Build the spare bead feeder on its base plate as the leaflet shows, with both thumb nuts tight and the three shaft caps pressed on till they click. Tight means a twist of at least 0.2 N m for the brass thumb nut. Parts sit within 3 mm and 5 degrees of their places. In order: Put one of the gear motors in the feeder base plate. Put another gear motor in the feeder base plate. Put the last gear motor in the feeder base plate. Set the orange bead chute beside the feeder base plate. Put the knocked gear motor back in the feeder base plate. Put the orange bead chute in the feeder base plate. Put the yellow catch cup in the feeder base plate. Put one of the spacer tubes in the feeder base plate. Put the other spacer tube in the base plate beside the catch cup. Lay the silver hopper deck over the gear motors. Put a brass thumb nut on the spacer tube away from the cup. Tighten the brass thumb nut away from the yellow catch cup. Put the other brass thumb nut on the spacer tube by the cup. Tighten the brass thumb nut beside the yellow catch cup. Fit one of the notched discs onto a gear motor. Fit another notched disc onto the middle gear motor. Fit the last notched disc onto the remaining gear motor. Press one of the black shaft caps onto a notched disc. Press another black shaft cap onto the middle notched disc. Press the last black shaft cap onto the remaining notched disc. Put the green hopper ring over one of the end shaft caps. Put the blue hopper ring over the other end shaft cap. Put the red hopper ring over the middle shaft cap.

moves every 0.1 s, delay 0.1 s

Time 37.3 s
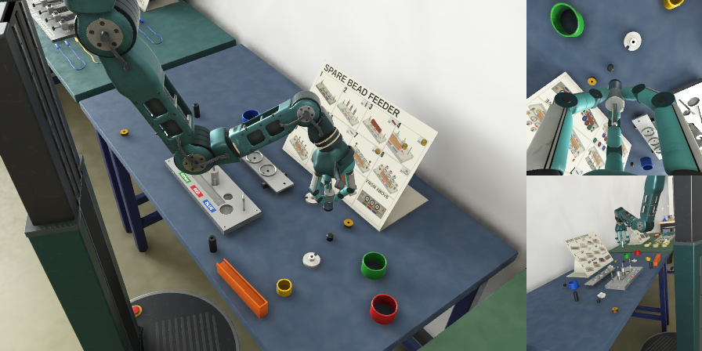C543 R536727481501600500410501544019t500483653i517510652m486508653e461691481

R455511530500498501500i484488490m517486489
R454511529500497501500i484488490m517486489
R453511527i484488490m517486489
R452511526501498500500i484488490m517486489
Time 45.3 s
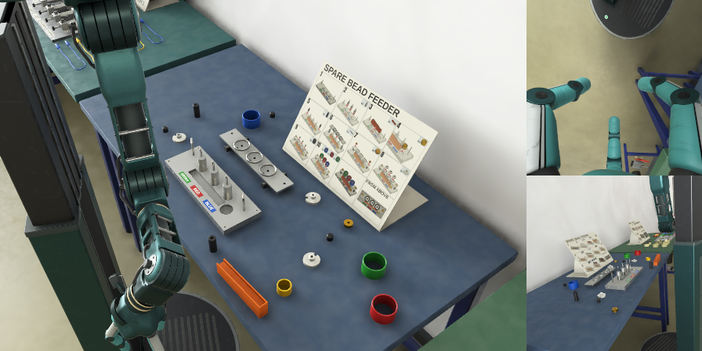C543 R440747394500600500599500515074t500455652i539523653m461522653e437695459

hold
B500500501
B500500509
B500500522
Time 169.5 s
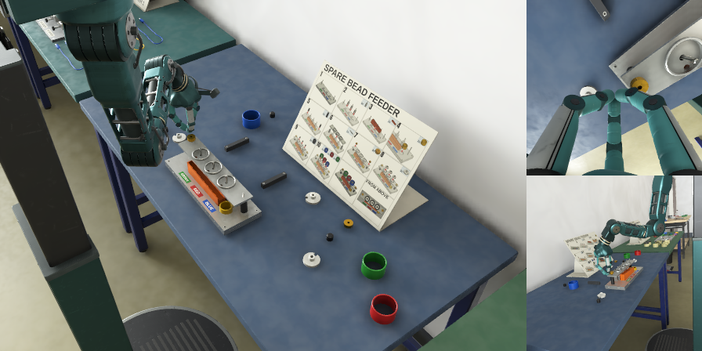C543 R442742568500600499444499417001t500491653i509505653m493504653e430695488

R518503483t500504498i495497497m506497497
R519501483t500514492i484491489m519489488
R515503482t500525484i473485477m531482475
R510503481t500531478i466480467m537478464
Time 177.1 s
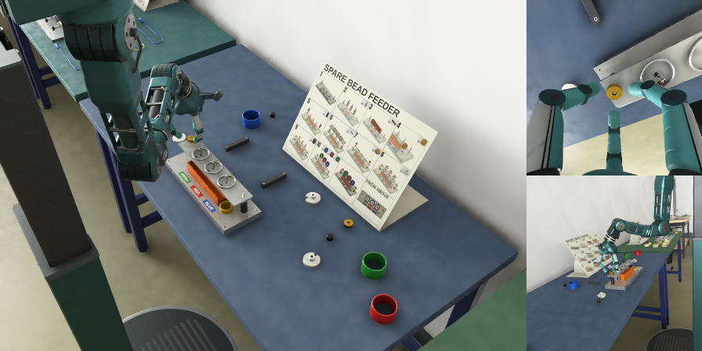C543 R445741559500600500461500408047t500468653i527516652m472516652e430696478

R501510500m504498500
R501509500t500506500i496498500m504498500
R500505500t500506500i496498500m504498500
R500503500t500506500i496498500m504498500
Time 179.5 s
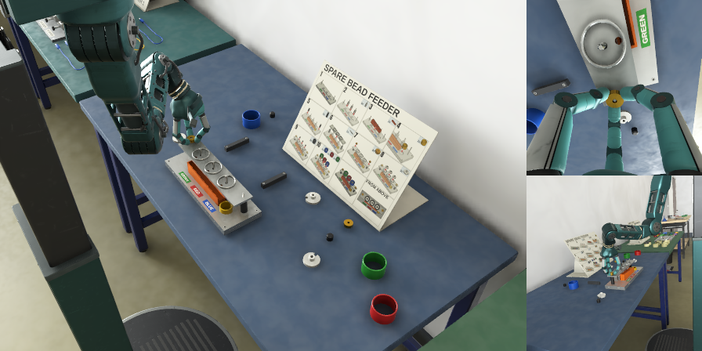C543 R446746559500600500402500522018t500484652i515509651m485509651e429692496

hold
R499498500t500521488i476485484m523486484
Rt500507497i491495496m509495496
R499497500t500499500i501500500m499500500
Rt500499500
R500497500t500499499i501501499m499501499
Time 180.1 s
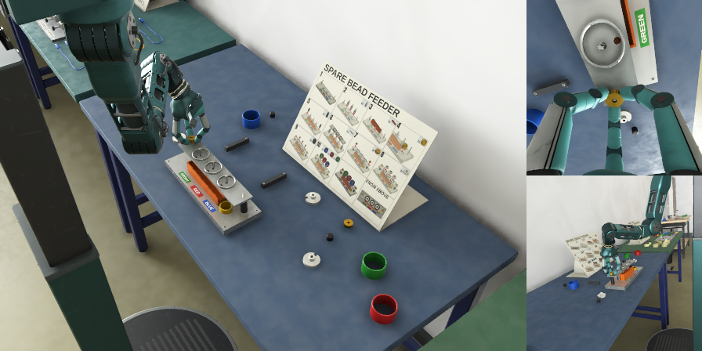C543 R446745559500600500403500523020t500482653i516509652m484509652e429692496

R500495500t500499499i501501499m499501499
R503486498t500495499i505503500m495503500
R509479494t500487500i510506501m490506501
R523480485499499500500t500487500i510506501m489506501
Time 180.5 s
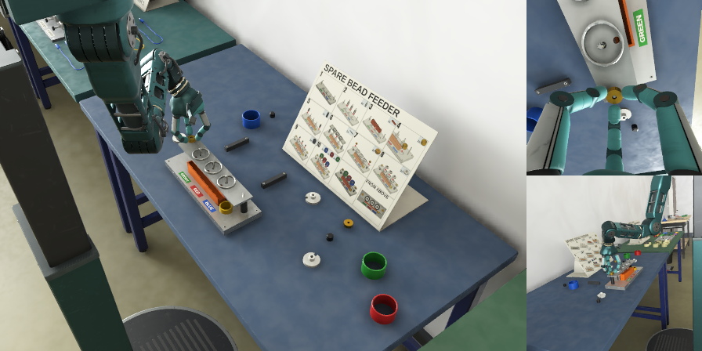C543 R446742558500600501403500523026t500479652i519511651m482511651e429692497

R536485477
R543495473t500497500
R545503472
R545507472
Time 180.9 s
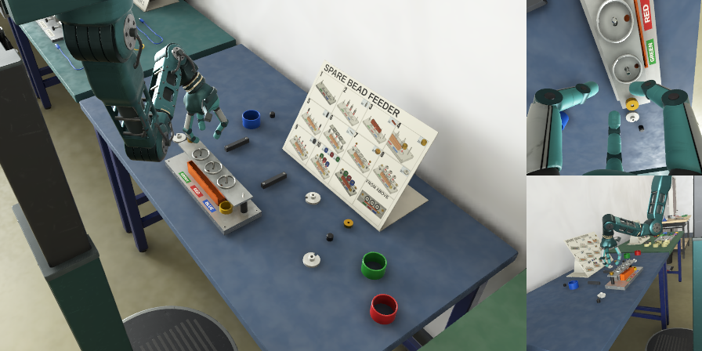C543 R459736550499600500403499522050t500466652i528516652m471516652e433694491

R545508472
R544509473
R544509473500499499500
R544509472
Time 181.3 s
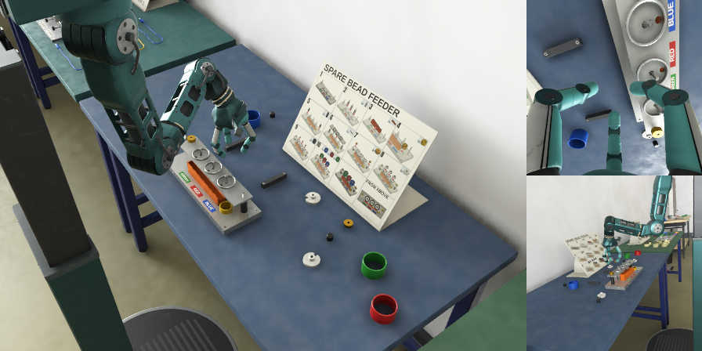C543 R479739538499600500403499522051t500466652i529517652m471517652e436695483

R545508472
R545508473
R545508473
R544508473
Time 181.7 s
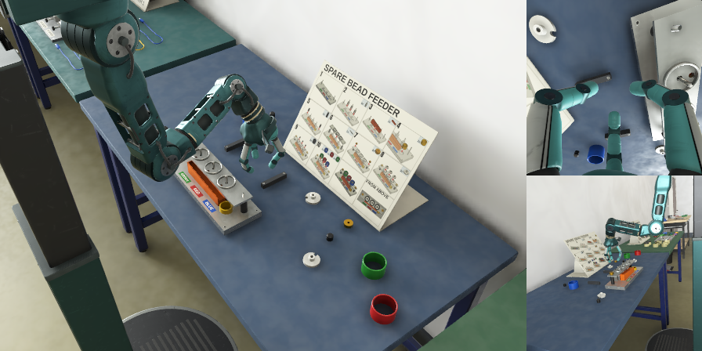C543 R498743526499600500402499521051t500466652i529517652m471517652e439696480

R544508473500499499500
R545509473
R545508473
R545508473
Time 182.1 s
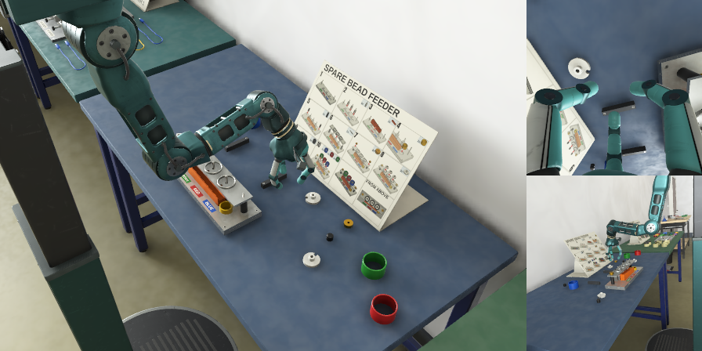C543 R518746514499600500402499521051t500466652i529517652m471517652e447694480

R545508473
R545508474
R544508474
R541507475500499499500
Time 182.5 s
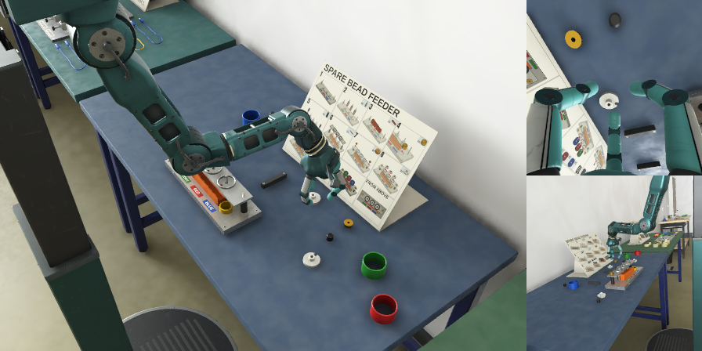C543 R537750502499600500402499521051t500466652i529517652m471517652e459691480

R536506478
R528505484
R520503488
R510501494
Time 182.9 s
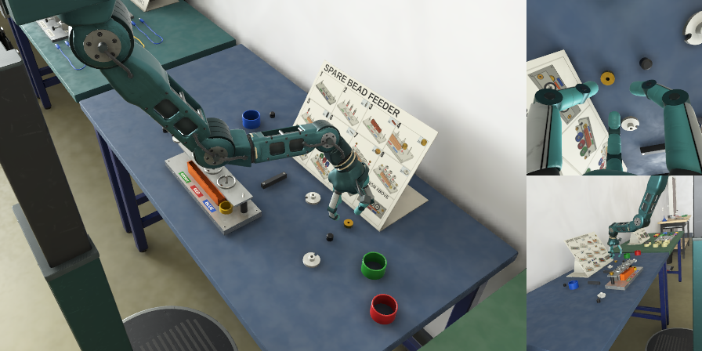C543 R552753492499600500402499520051t500466652i529517652m471517652e472685479

hold
hold
hold
R500501500
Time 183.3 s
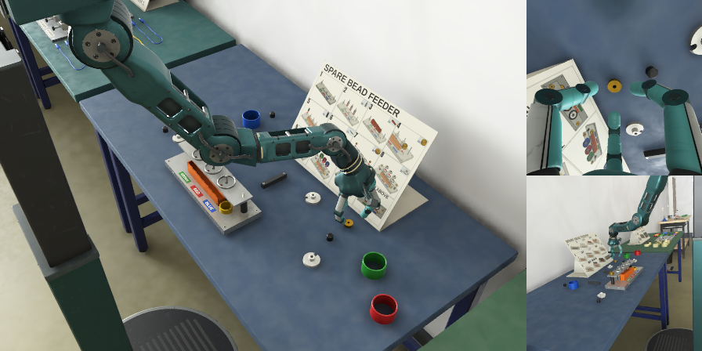C543 R555753490500600500402500520051t500466652i529517652m471517652e475683479

R500505500500499500500t500504500i496498500m504498500
R500513500500497500500
R499519500500497500500t500504500i496498500m504498500
R499522501t500504500i496498500m504498500
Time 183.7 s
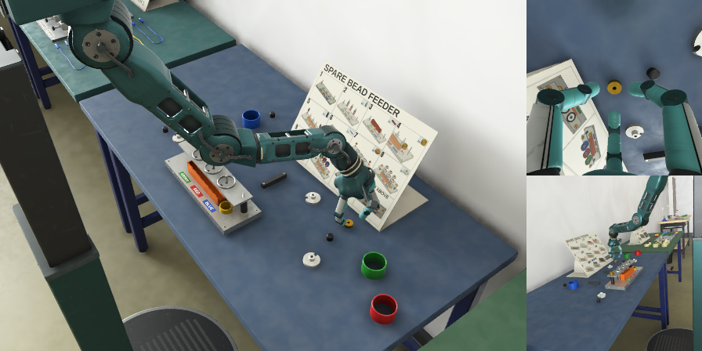C543 R555756490500600500402500518045t500469652i526515652m473515652e475683479

R500518501t500504500i496498500m504498500
R500511500t500504500i496498500m504498500
R500506500t500504500i496498500m504498500
Rt500504500i496498500m504498500
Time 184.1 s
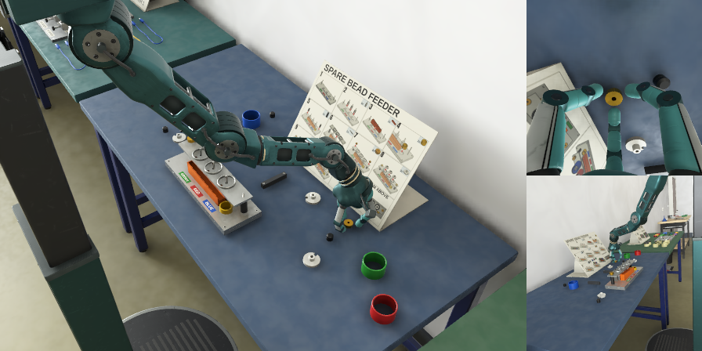C543 R555763491500600500401500516035t500474652i522513652m478513652e478681480

Rt500504500i496498500m504498500
Rt500504500i496498500m504498500
Rt500504500i496497500m504498500
Rt500504500i496497500m504498500
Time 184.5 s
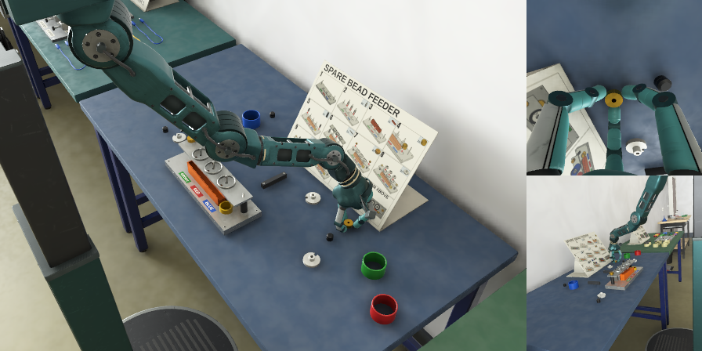C543 R555764491500600500401500517025t500479652i518510653m482510652e478681480

Rt500499500i499500500m504497500
Rt500502499i495497498m504498498
R500500500t500507496i490494494m509495494
R501498500t500509496i488493494m510494494
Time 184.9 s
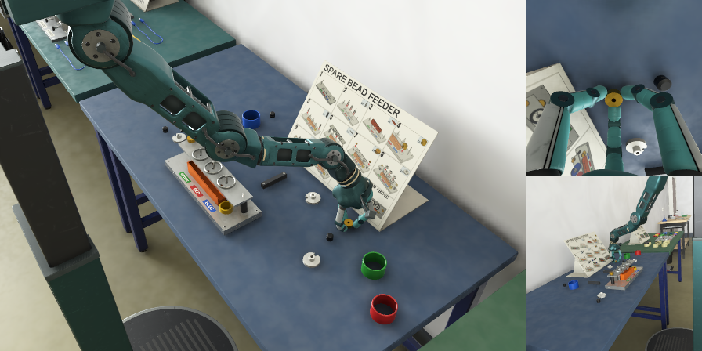C543 R555764491500600500401500517021t500480652i516509653m485509653e478681480

R497493500500499500500i489494494
R488486501500498500500
R474480504500497500500
R461477506500496500500t500508497m510494495
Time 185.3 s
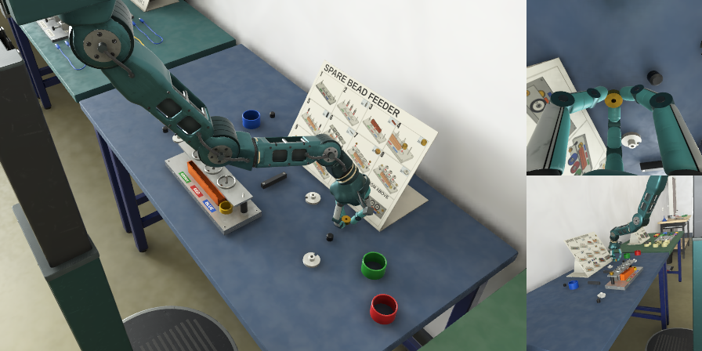C543 R552760491500600500401500515020t500481652i515509652m485509652e474684479

R452478507500495500500t500509496i488493493m511493494
R450479508500495501500t500511496i486492493m513492493
R450480507500495501500t500511495i486491492
R450481507500495501500
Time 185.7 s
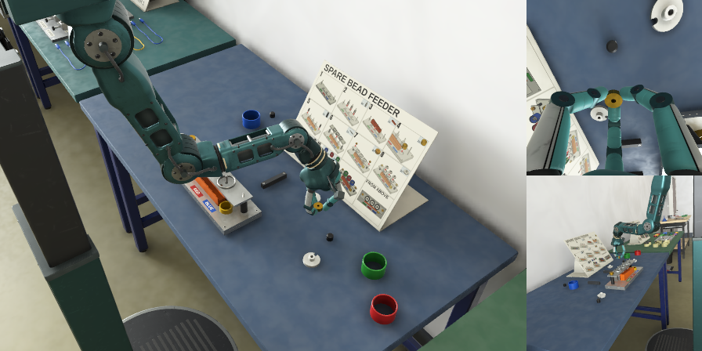C543 R531750494501600500400501508019t500481652i515509652m485509652e453693476

R450482508500495501500i486491492
R450481508500496501500
R449481508500496501500
R449482508500495501500
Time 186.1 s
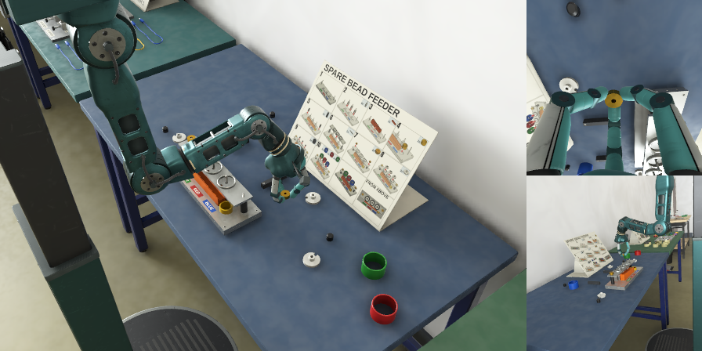C543 R510741497501600500400501501019t500481652i515509652m485509652e435697471

R452486507500495501500
R455492506500496501500
R464500505500497501500
R478509504500497501500
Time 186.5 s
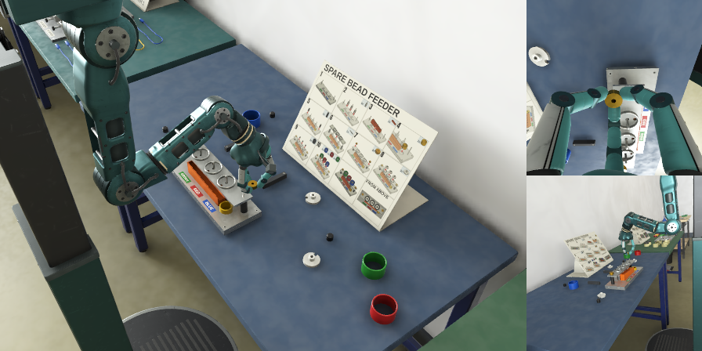C543 R490736500501600500400501494019t500481652i515509652m485509652e421696463

R489511502
R496507501
R499502501501500501500
hold
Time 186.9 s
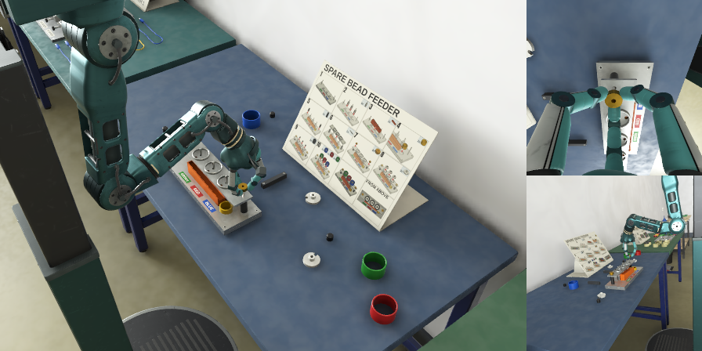C543 R485740501500600500400500492019t500481652i515509652m485509652e418696459

hold
R500501499
R500503500
R500504500
R500504500
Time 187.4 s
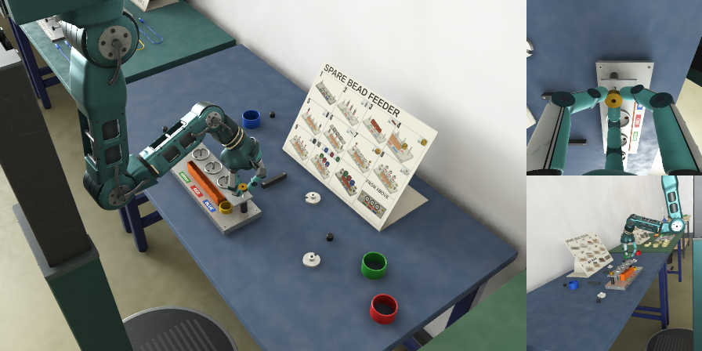C543 R485740501500600500400500492019t500481652i515509652m485509652e417696459

R500505500
R500505500
R500504500i486491492m513491492
R500504500i487491492m513491492
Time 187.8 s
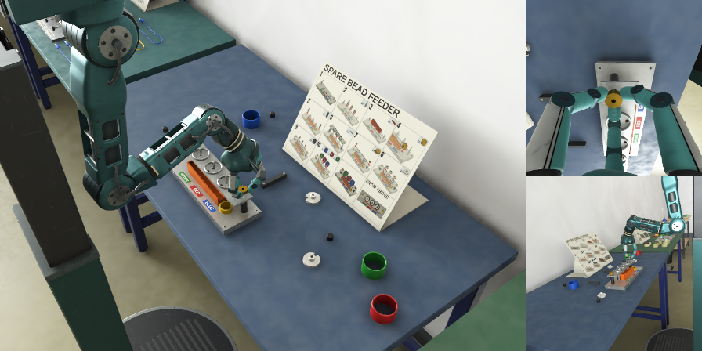C543 R485742501500600500400500492019t500481652i515509652m485509652e417696458

R500505500i487491492m513491492
R500505500i486491492m513491493
R500503500t500507497i491493495m508494496
Ri491493495m508494496
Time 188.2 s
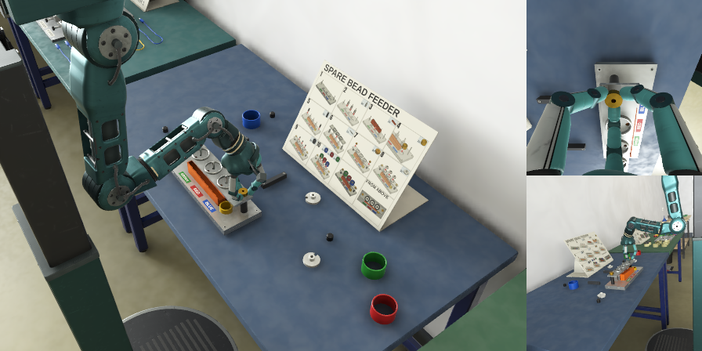C543 R485744501500600500400500492019t500481652i515509652m485509652e417696458

Rt500508497i490493495m509493495
Ri490493495m509493495
Ri490493495m509493495
R500500500500510500500i490492495m509493495
R500501500500528500500i490492495m509493495
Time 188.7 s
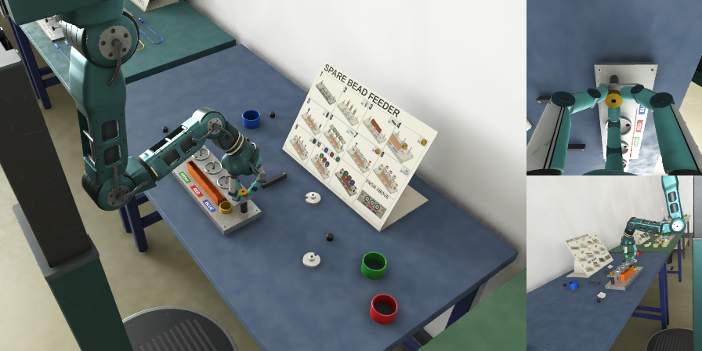C543 R485745501500600501400500494019t500481652i515509652m485509652e417696458

R500501500499541500500i490492495m509493495
R500500500499546500500i491493495m509493495
R500500500500546500500t500509496i489492494m511492494
R500501500500546501500t500511495i488491493m513491493
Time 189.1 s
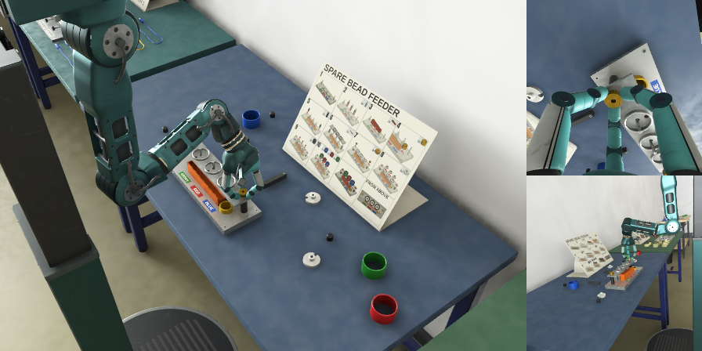C543 R485745501500600500414500552019t500481652i515509652m485509652e423697462

R500500500499535501500i487490493m513490493
R500500500499517500500i487490493m513490493
Rt500509496i489492494m511492494
Rt500507497i491493495m508493495
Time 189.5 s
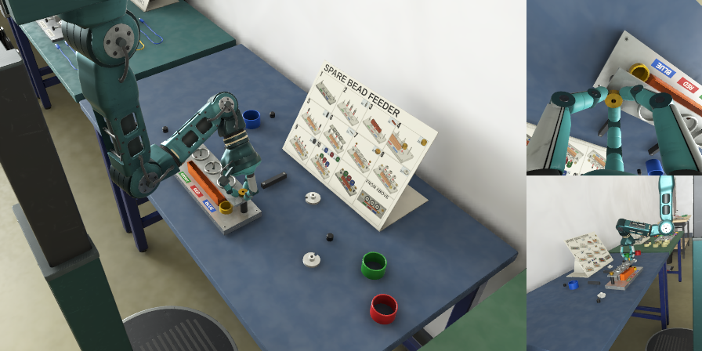C543 R485745501501600500442500581019t500481652i515509652m485509652e429697468

Ri491493495m508493495
R500500500500500501500t500504499i496496498m504496498
Rt500501500i499500500m501500500
R500499500t500499500i501500500m499500500
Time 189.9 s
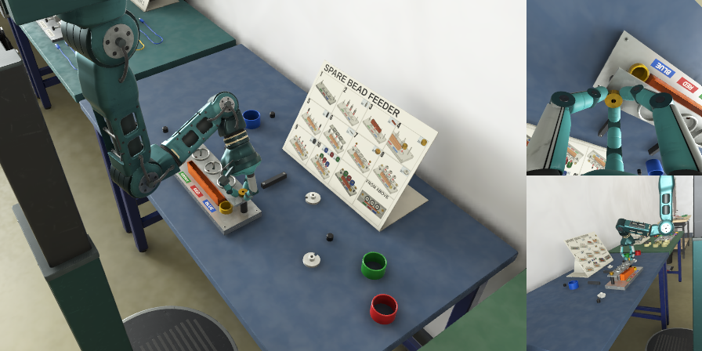C543 R485745501500600500442500581020t500481652i515509652m484509652e430697469

Rt500499500i501501500m499501500
R500498500t500498499i502501499m499501499
R500497500t500497499i502501499m498501499
R500493500t500494500i506503500m495503500
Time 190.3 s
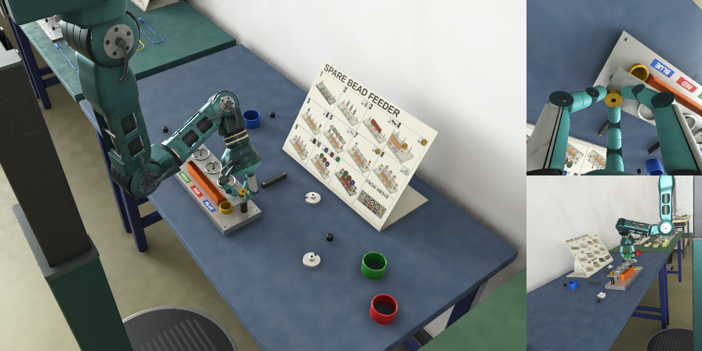C543 R485744501500600500442500581024t500479652i517510652m483510652e430697469

R500487500t500496501
R500486500
hold
hold
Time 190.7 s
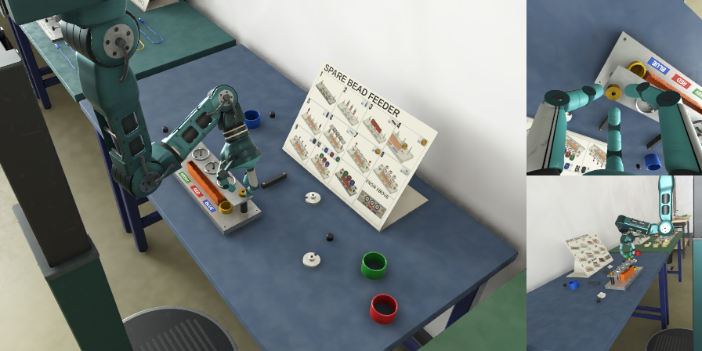C543 R485739501500600500442500581035t500474653i522513652m478513652e430697469

R500500500
hold
R500500500500491500500t500505500i496498500m504498500
R500500500500475500500
R500500500500463500500t500505500i496497500m504498500
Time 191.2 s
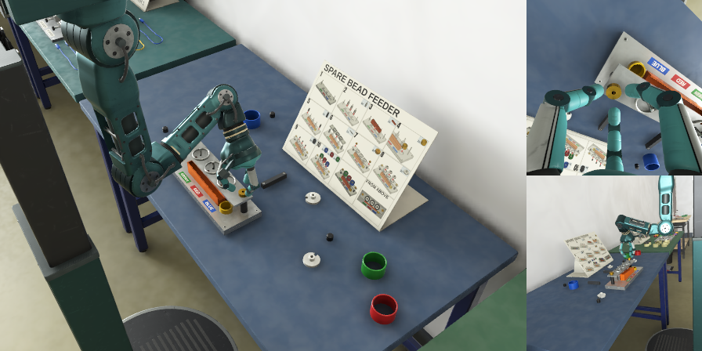C543 R485739501500600500438500578033t500475653i522513652m478512652e430697469

R500500500501459500500t500505500i496497500m504498500
R502500497501468499500t500505500i496497500m504498500
R506499492500485499500t500505500i495497500m504498500
R510500490t500505500i495497500m504498500
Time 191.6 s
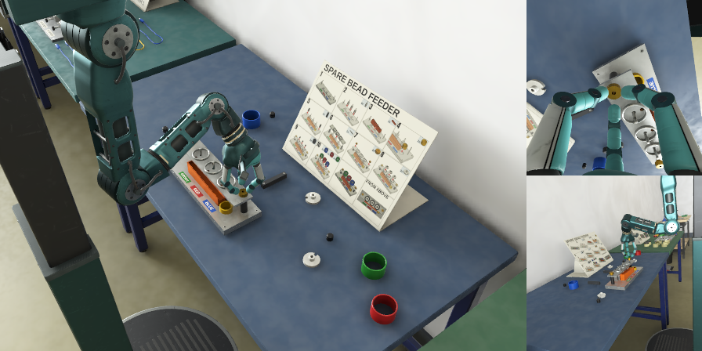C543 R485739501500600500407500536021t500482653i517510653m483510652e423697462

R512500489t500505500i495497500m504498500
R511502489t500505500i495497500m504497500
R509505490t500505500i495497500m504497500
R506508493t500505500i495497500m505497500
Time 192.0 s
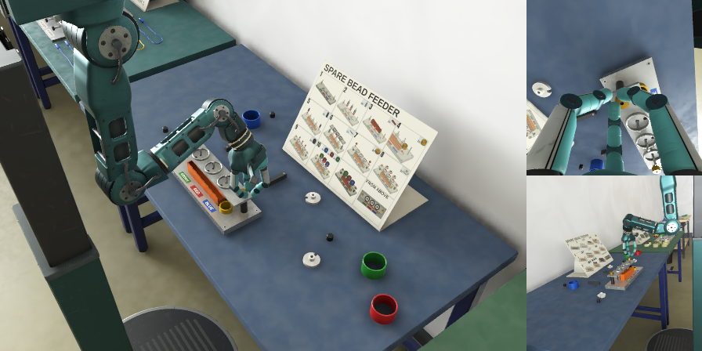C543 R490740496500600500406500533009t500488653i511506653m488507653e422697463

R503510496t500505500i495497500m505497500
R494508499t500504500m505497500
R482504502t500504498i495497497m504497498
R476501505t500515492i482489488m517490489
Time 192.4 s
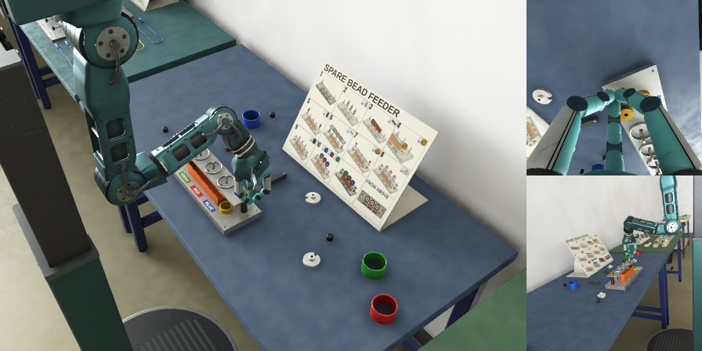C543 R491743494500600500406500533000t500492654i507504654m492505654e421696462

R477502509t500525484i470483476m527485478
R481503514t500532477i462478464m533481468
R486503519t500532477
R493502521m533481468
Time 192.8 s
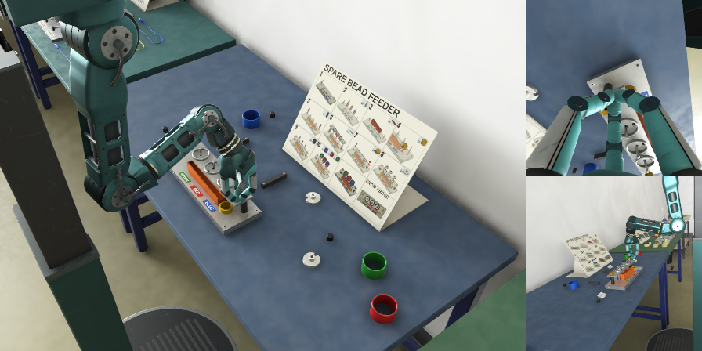C543 R482743496500600500406500534000t500494653i506503653m495503651e418696458

R499501522
R508500520
R517501513
R522501507
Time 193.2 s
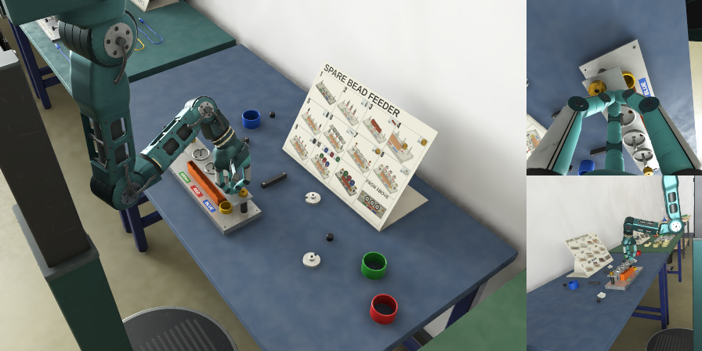C543 R479743504500600499406500533000t500495653i506503653m495503651e422696460

R524502501500500500500
R521502495
R518500488
R510501481
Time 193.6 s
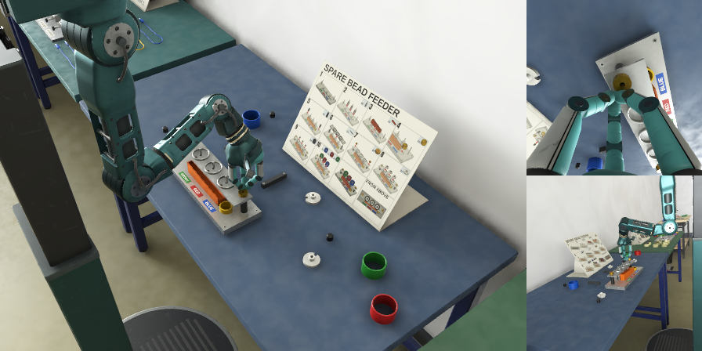C543 R488743507500600501406499533000t500494653i505503653m495503651e426697465

R500503478
R491503478
R487503479
R484502486
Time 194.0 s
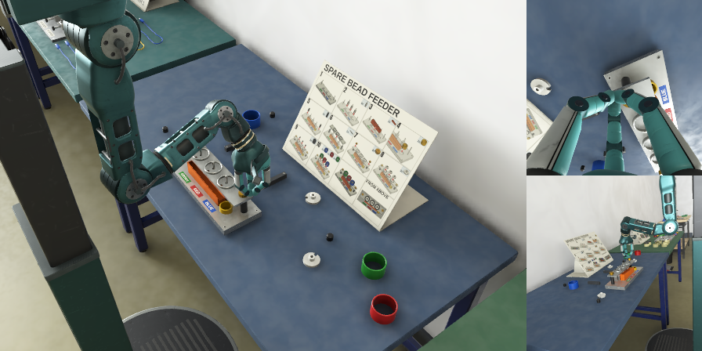C543 R491743499500600500406500533000t500494653i505503653m495503651e424697464

R479503492
R478503501
R481504511
R487504518
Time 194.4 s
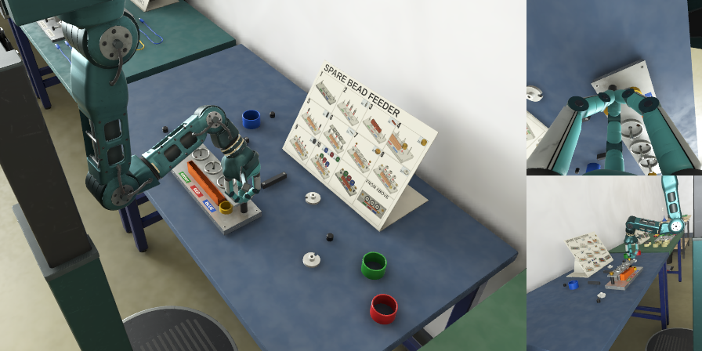C543 R484743495500600500406500534000t500494653i506503653m496503651e418696459

R491503520
R498501520
R508501521
R516501517
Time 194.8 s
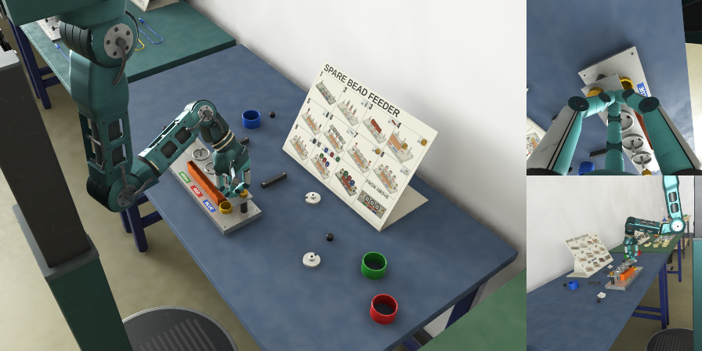C543 R479744501500600499406500534000t500495653i506503653m495503651e421696458

R522501509
R524501501
R523501496
R517500490
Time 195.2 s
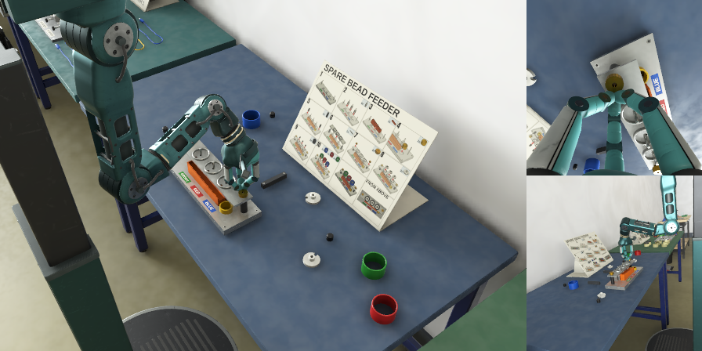C543 R485744507499600500406499533000t500495653i505503653m495503651e425697464

R510502482
R501503478
R493503478
R487503481
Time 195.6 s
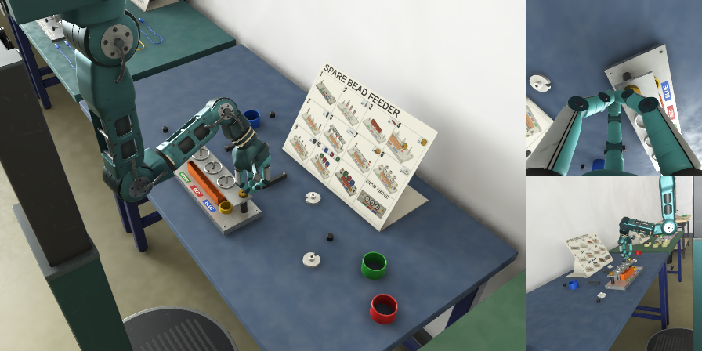C543 R492743502500600501406500533000t500494653i505503653m495503651e425697465

R484503484
R480503489
R477503499
R479503510
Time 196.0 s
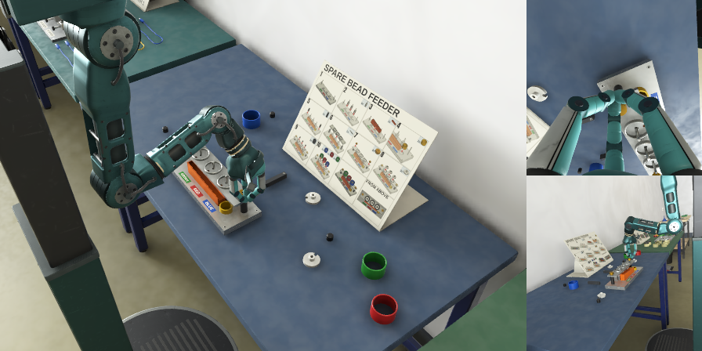C543 R487743495501600500406500534000t500494653i505503653m496503651e419696460

R485504516
R492503519i464479464
R497501521
R505500521
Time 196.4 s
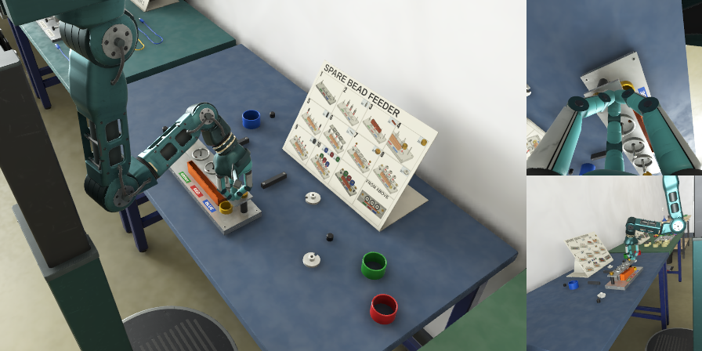C543 R479744499500600499406500534000t500494653i505503653m495503651e419696457

R515501517
R521501511
R524502504
R522501496
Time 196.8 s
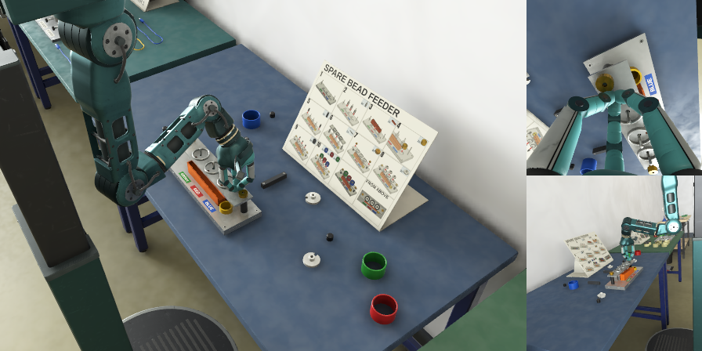C543 R482744506500600500406500533000t500494653i505503653m495503651e424697462

R519500490t500528480i467481468m532482471
R512501483t500529479i466481467m533481470
R501502479t500530478i465480465m534480468
R493503478
